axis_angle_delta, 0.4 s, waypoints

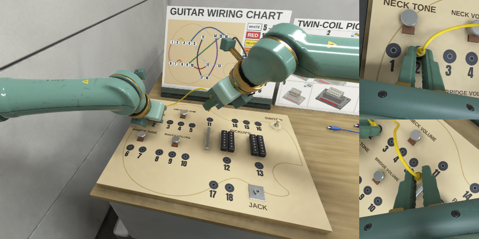R 571 -65 122, 41 41 -82, 71 -71 0, 11. L 601 98 39, 56 -15 -82, -26 -97 0, 10. Base. Head 2 42. Camera 190 3 407, 74 3 -67, 4 -100 0

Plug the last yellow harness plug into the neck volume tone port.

right position: 0.0 0.0 0.0; gripper: 0.0
left position: 0.0 0.0 0.0; rotation: 0.09 0.39 0.92 0.5; gripper: 2.4
base: 0.0 0.0 0.0
head: 0.1 0.0
